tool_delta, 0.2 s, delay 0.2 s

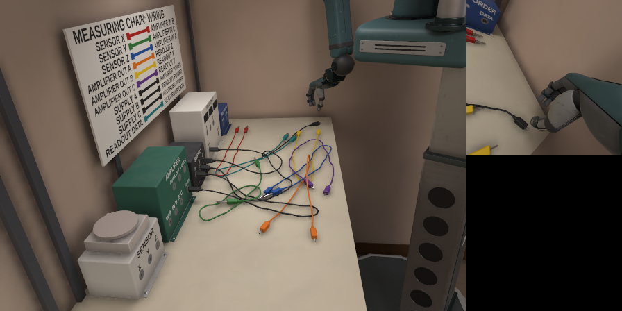R 293 477 1377, -5 99 16, -35 -16 92, 32, tips 15 23 124, 24 70 125, 7 71 125. Base. Camera 567, -4 44 90, 100 9 0

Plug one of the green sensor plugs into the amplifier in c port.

R500502492507491486500t500500500i500500500m500500500 B500500500
